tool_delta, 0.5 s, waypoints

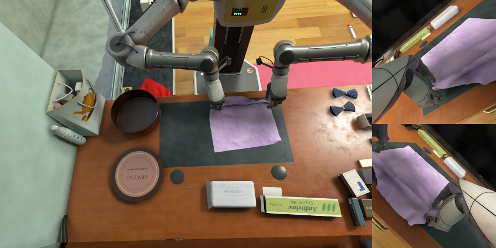R 88 828 415, 0 100 0, 24 0 -97, 14, tips 15 30 134, 17 73 135, 7 47 79, -11 43 71. L 325 829 423, 0 100 0, -4 0 100, 18, tips 15 -27 134, 16 -75 135, 7 -47 80, -11 -43 71. Camera 856, -6 93 36, 100 7 0

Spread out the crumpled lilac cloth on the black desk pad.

R452572377500500480504t499497500i500502500m500500501r500500501 L468420378500500544499t500499500i500501500m500500500r500500500
